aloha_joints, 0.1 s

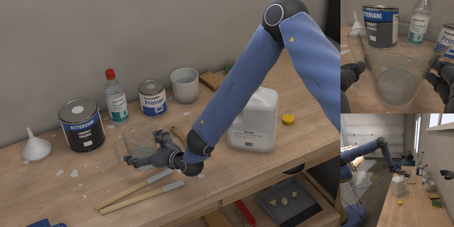R joints -54 135 11 113 -11 -63 -115, 878 -570 78, 85 -42 -33, -44 -90 1, 120, tips 0 -73 176, 15 70 178, -15 70 178. Torso joints 670. Camera 279 430 1174, 33 -70 -64, -93 -35 -10
[-0.943, 2.353, 0.194, 1.969, -0.197, -1.095, -2.010, 0.79, 0.000, -0.073, 0.176, 0.015, 0.070, 0.178, -0.015, 0.070, 0.178, 0.670]

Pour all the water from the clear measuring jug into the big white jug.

[-0.943, 2.353, 0.193, 1.969, -0.197, -1.095, -2.010, 0.75, 0.000, -0.070, 0.176, 0.015, 0.069, 0.178, -0.015, 0.064, 0.178, 0.670]
